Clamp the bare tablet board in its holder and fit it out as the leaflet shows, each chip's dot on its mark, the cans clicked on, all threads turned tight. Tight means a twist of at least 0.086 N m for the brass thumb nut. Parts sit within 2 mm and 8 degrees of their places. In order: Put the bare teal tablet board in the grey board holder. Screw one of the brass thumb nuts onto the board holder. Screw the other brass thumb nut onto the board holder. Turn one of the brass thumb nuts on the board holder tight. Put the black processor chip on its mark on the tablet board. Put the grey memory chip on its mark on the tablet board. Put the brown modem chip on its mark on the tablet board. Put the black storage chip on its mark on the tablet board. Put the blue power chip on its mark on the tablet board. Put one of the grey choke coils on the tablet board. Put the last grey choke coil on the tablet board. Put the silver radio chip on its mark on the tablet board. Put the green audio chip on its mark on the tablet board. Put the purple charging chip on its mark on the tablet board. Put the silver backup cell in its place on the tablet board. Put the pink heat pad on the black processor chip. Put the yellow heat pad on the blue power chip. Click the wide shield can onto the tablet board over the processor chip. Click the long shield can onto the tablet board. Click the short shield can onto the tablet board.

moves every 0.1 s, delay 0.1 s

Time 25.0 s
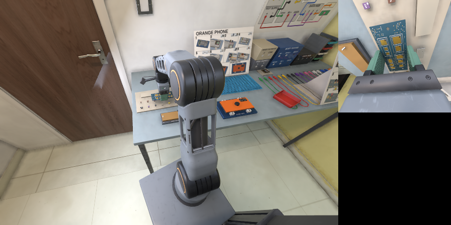C550 R496626381499600500479499598055e515542305 E473551

R537499476
R521500487500500499500
hold
R501500500
hold
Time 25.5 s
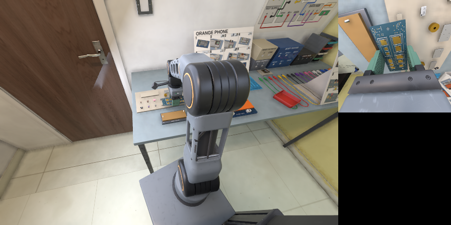C550 R506626374500600500480500598055e518540298 E473551

R500499498
R499499489
R499498477
R499501466
R499505462
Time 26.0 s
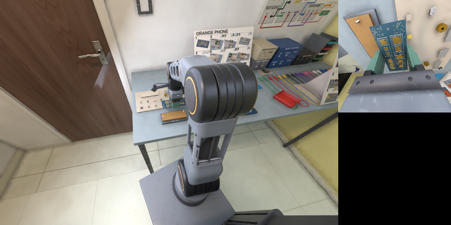C550 R506625366500600500480500598055e519538290 E473551

R499510466
R500513474
R500510486
hold
hold
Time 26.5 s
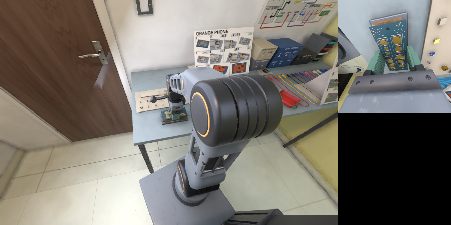C550 R505630355500600500480500598055e521537282 E473551

R500499500
hold
R500500500
hold
R500501500
R500502500
R500503500
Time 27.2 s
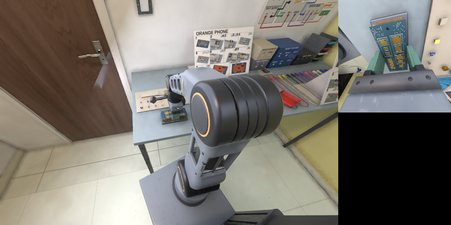C550 R505630355500600500480500598055e521537283 E473551

R500504500
R500503500
hold
hold
hold
R500503500
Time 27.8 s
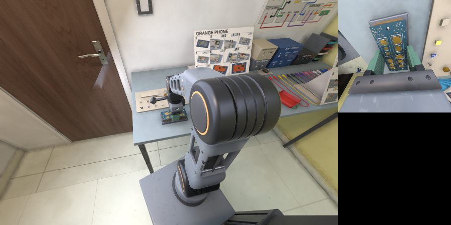C550 R505631355500600500480500598055e520538283 E473551

R500505500
R500505500
R500503500
R500502500
hold
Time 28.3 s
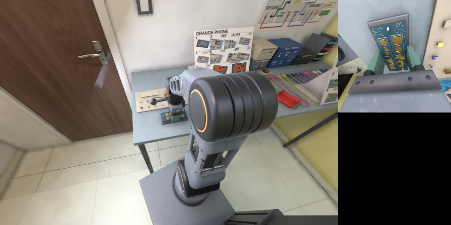C550 R505633355500600500480500598055e520538285 E473551

hold
R500500500500500500514
R500500500500500500509
hold
hold
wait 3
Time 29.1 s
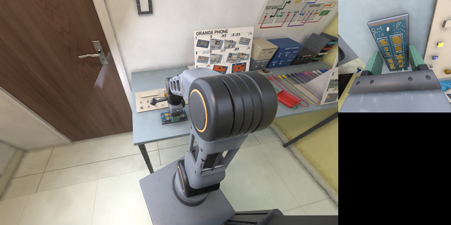C550 R505633355500600500480500598064e520538285 E473551

hold
R500492500
R499485502500498500500
R496485515500486500500
R491489531500471500464
R487491546499457500500
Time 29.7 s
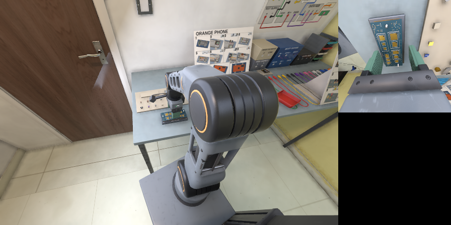C550 R504628361500600500460500592064e519538288 E473551

R484490554500449500500
R482490558500445500500
R482490558501445501500
R485493551501452501500
R489495541501462500500
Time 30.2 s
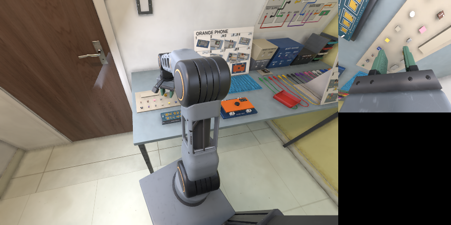C550 R495623389500600499403500523031e514545311 E473551

R494498523501478500500
R498499508
hold
hold
R500518501
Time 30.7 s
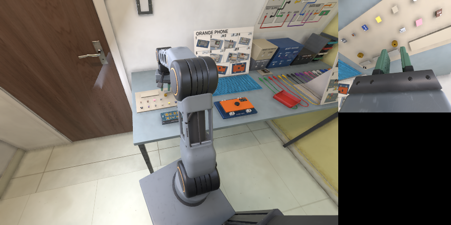C550 R494622395500600500400500503028e513548316 E473551

R500534501
R500533500
R500518500
R500508500
R500505500
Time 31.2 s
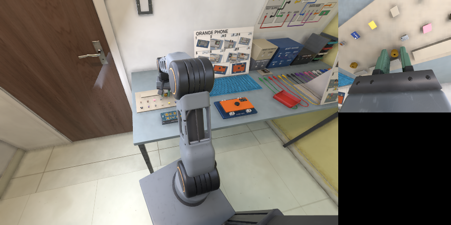C550 R494634395500600500400500504028e512550320 E473551

hold
hold
hold
R500500500500500500484
hold
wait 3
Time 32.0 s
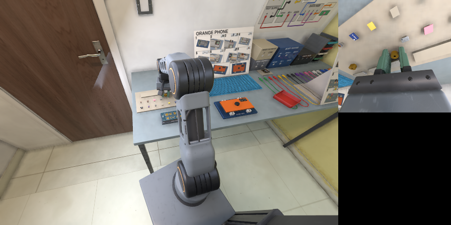C550 R494635395500600500400500504017e512550320 E473551

hold
hold
R500500500500500500494
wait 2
R500492500500498500500
R500485497500497500500
R499485484500495500500
R498491467500494500500
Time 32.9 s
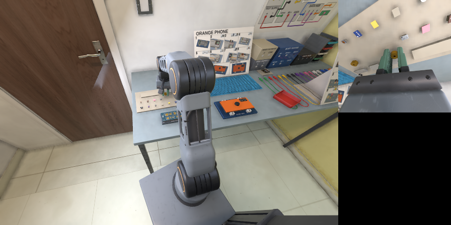C550 R494630393500600500400500499017e512548316 E473551

R497494451500493500500
R497494440499493500500
R497495436499494500500
R497495437499494500500
R497497445499495500500
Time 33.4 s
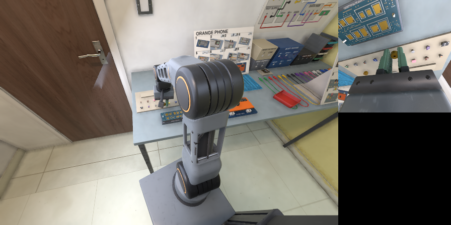C550 R492627360500600500401500487017e517539292 E473551

R498498456499496500500
R499499476
R500500491499499500500
R500500499
hold
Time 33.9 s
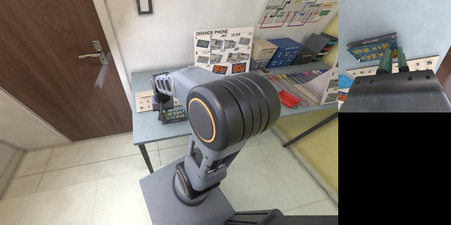C550 R491627351500600500401500484017e520537282 E473551

hold
hold
hold
R499500500
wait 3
R500505500
R500510500
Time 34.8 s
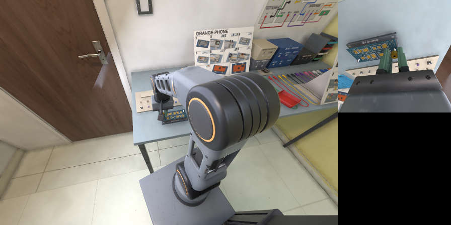C550 R491628352500600500401500484017e520537282 E473551

R500510500
R500507500
R500507500
hold
hold
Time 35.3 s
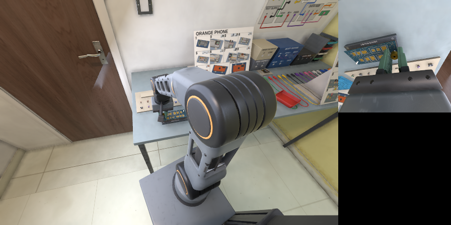C550 R491630352500600500401500484017e519538284 E473551

hold
hold
R500501499
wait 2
R500500499500523500500
R500500499500546500500
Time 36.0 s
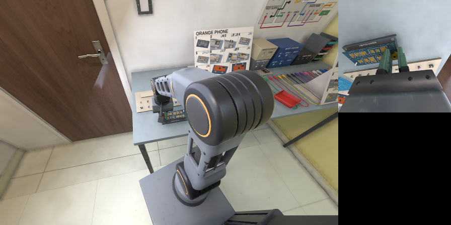C550 R491631352500600500400500495017e519538284 E473551

R500501499500557500500
R500501499500559500500
R500501499499559500500
R500501499499558500500
R500501499499558500500
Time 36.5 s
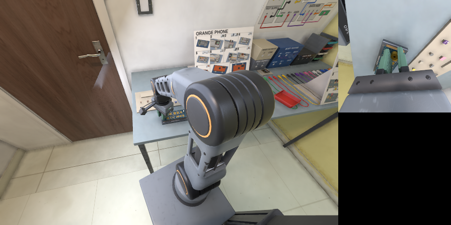C550 R491631352500600500444500583017e519538284 E473551

R500501499500559500500
R500501499500559500500
R500501499499558500500
R500501499499558500500
R500501499499559500500
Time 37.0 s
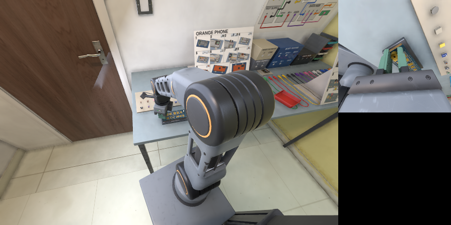C550 R491631352500600500544500590017e519538284 E473551

R500501499500558500500
R500501499499558500500
R500501499499558500500
R500500499499559500500
R500500499500558500500
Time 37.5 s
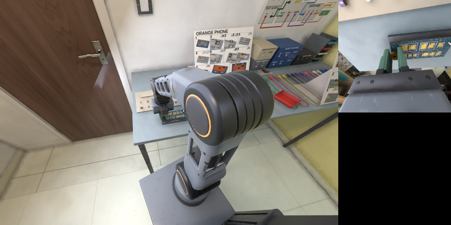C550 R491631352500600500600500507017e519538284 E473551

R500500499500558500500
R500500499500558500500
R500500499500557500500
R500500499500558500500
R500500499500559500500
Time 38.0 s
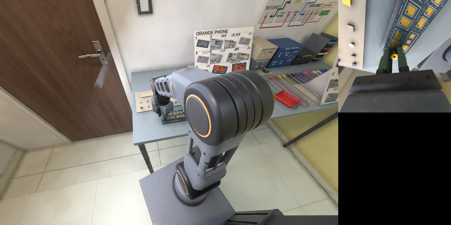C550 R491631352501600500556500417017e519538284 E473551

R500500499500558501500
R500501499500557501500
R501500499500557500500
R501500499500558500500
R501500498500558500500
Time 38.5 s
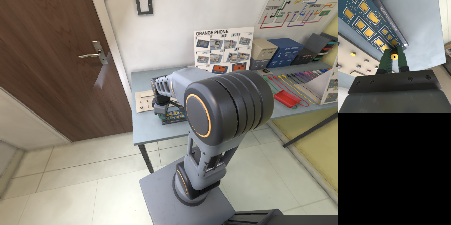C550 R491631352500600500457500410017e519538284 E473551

R500501498499555500515
R500501498499535500506
hold
R500500500500502500500
hold
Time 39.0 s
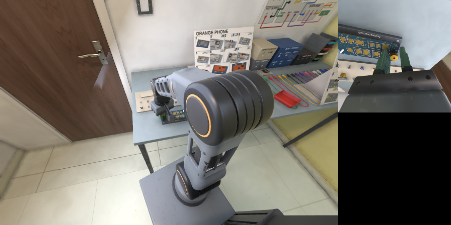C550 R491631351500600500417500444023e519538284 E473551

hold
R500499500500496500500
R500500500500477500500
R500500500500456500500
R500500500500444500500
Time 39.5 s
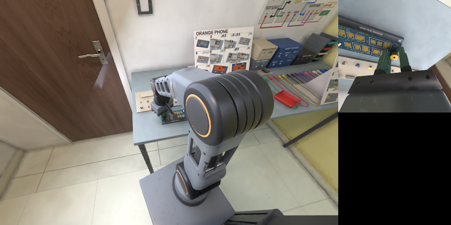C550 R491631351500600500439500421023e519538284 E473551

R500500500500442500500
R500500500500442500500
R500500500500443500500
R500500500500443500500
R500500500500442500500
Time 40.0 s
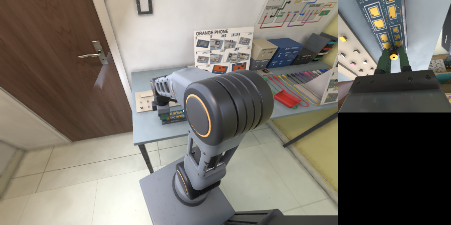C550 R491631351500600500538500407023e519538284 E473551

R500500500500442500500
R500500500500442500500
R500500500500442500500
R500500500500443500500
R500500500500443500500
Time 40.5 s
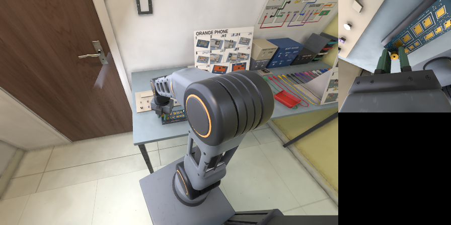C550 R491631351500600500599500485023e519538284 E473551

R501500500500442500500
R501500500500443500500
R500500500500442500500
R500500500500442500500
R500500500500443500500
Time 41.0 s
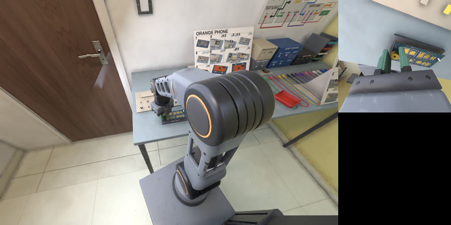C550 R491631351500600500563500578023e519538284 E473551

R500499500500442500500
R500499500500443500500
R500500501500442500500
R500500500500443500500
R500500500500443500500
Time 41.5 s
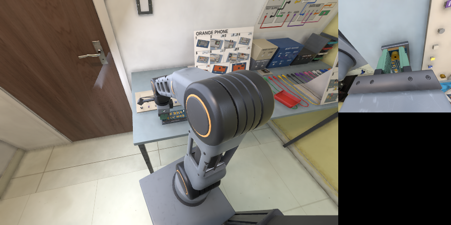C550 R491631352500600499464500593023e519538284 E473551

R500500500501442500500
R500500500501442500500
R500500500500446500489
R500500500500465500500
hold
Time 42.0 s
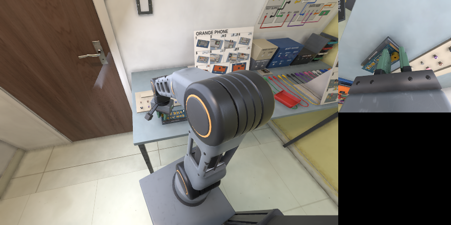C550 R491631352500600500404500528018e519538284 E473551

hold
hold
hold
R500500500500523500494
R500500500500546500500
R501500499500557500500
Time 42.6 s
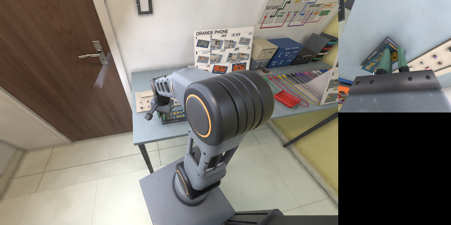C550 R491631352500600500423500564017e519538284 E473551

R501500499500557500500
R501500499500557500500
R501500499499558500500
R501500499499557500500
R501500499499558500500
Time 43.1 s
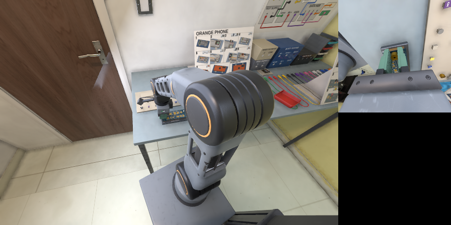C550 R491631352500600500506500600017e519538284 E473551

R501500499500558500500
R501500498500558500500
R501500498499558500500
R501500498499558500500
R501500498499557500500
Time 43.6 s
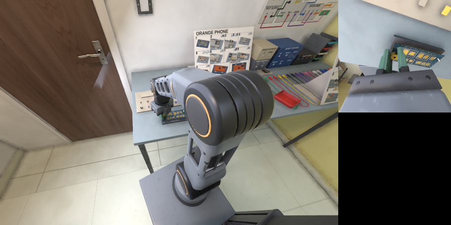C550 R491631352500600500589500545017e519538284 E473551

R501500498499557500500
R500500498499558500500
R500500498500557500500
R500500498500557500500
R500500498500558500500
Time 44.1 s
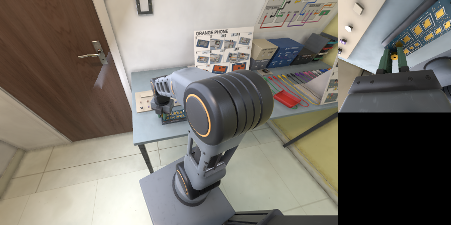C550 R491631352500600500578500438017e519538284 E473551

R500500498499558501500
R500500498499557501500
R500500498500558500500
R500500498500557500500
R500500498500558500500
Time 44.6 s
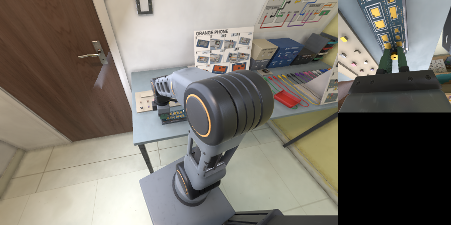C550 R491631352500600500496500400017e519538284 E473551

R500500499500558500500
R500500499499558500500
R500500499500553500515
R500500499500534500506
R500500499500513500500
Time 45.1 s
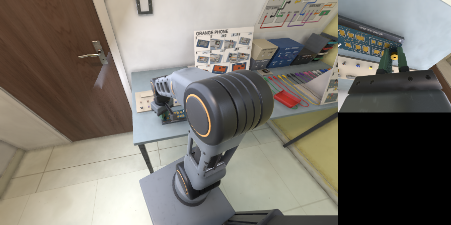C550 R491631352500600500419500442017e519538284 E473551

hold
R500500500500496500500
R500500500500477500500
R500500500500456500500
R500500500500444500500
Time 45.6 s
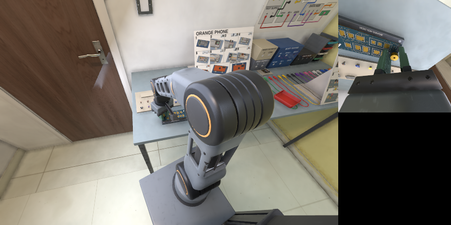C550 R491631351500600500439500421023e519538284 E473551

R500500500500443500500
R500500500500442500500
R500499500500442500500
R500500500500443500500
R500500500500442500500
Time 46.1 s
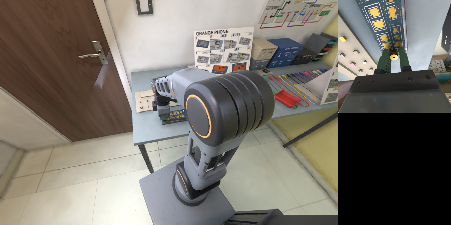C550 R491631351500600500537500407023e519538284 E473551

R500500500499442500500
R500500501500443500500
R500500501500442500500
R500500500500443500500
R500500500500443500500
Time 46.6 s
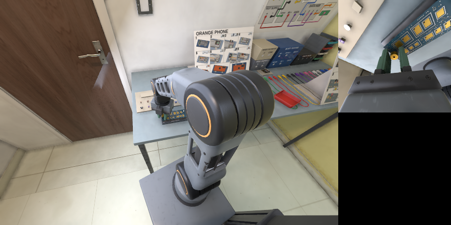C550 R491631352500600500599500486023e519538284 E473551

R500500500500443500500
R500500500500442500500
R500500500500442500500
R500500500500442500500
R500500500500442500500
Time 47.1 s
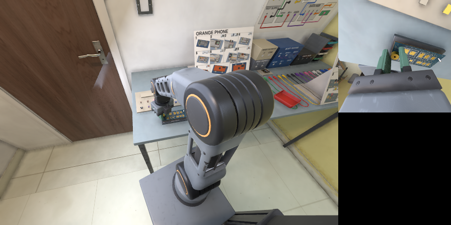C550 R491631352500600500554500584023e519538284 E473551

R500500500500442500500
R500500500500442500500
R500500500501442500500
R500500500501442500500
R500500500500443500500
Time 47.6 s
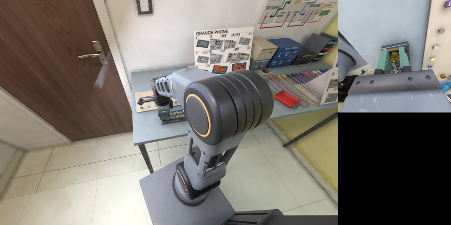C550 R491631351500600500464500593023e519538284 E473551

R500499500500442500500
R500500500500443500500
R500500500500447500489
R500500500500466500500
R500500500500486500500
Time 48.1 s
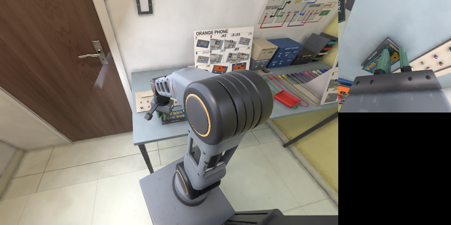C550 R491631352500600500404500529022e519538284 E473551

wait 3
R501500500500500500494
hold
hold
R501500500500523500500
R501500500500547500500
R501500500500558500500
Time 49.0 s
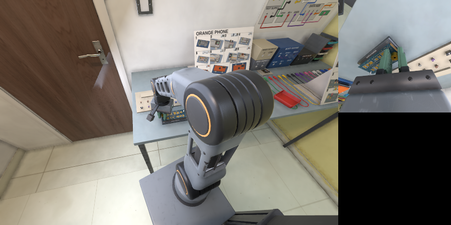C550 R491631352500600500411500546017e519538284 E473551

R501500500500558500500
R501500499500559500500
R501500499500559500500
R501500499500558500500
R502500499499558500500
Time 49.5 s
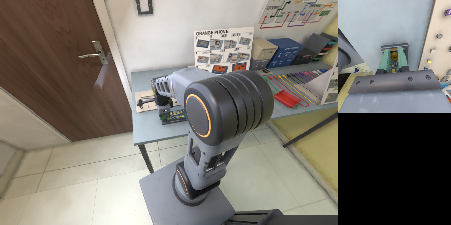C550 R491631352500600500495500600017e519538284 E473551

R502500499499559500500
R502500498499559500500
R501500498499558499500
R501500498499558500500
R501500498500558500500
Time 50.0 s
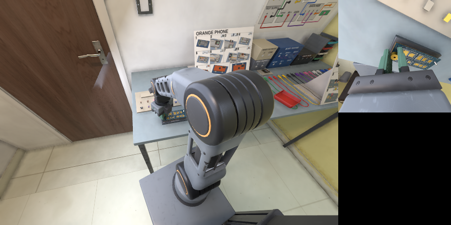C550 R491631352500600500583500555017e519538284 E473551

R501500498500559500500
R500500498499559500500
R500500498499558500500
R500500498499558500500
R500500498500559500500
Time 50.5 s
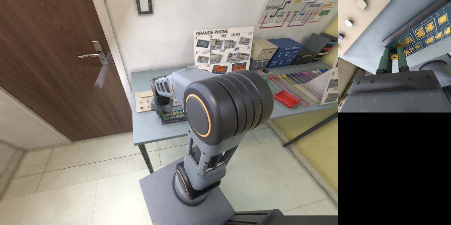C550 R491631352500600500584500446017e519538284 E473551

R500500498500558500500
R500500498500558501500
R500500499499559501500
R500500499499558500500
R500500499500558500500
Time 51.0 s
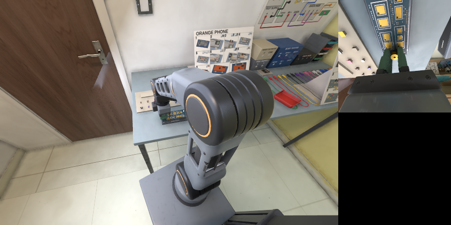C550 R491631352500600500496500400017e519538284 E473551

R500500499500558500500
R500500499500559500500
R500500499500554500515
R500500499500535500506
R500500499500514500500
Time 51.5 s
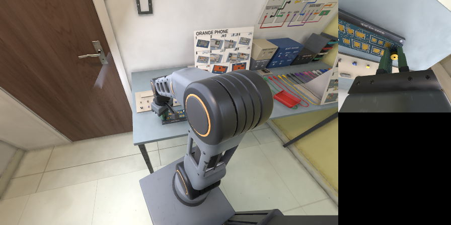C550 R491631352500600500421500439017e519538284 E473551

hold
R500500500500496500500
R500500500500477500500
R500500500500456500500
R500500500500445500500
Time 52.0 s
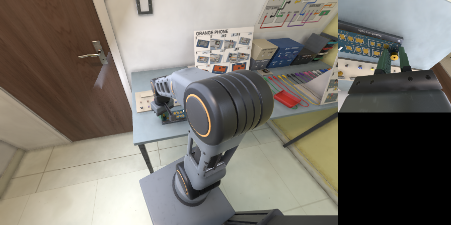C550 R491631352500600500431500427023e519538284 E473551

R500500500500442500500
R500500500500442500500
R500500500500442500500
R500500500500442500500
R500499500500442500500
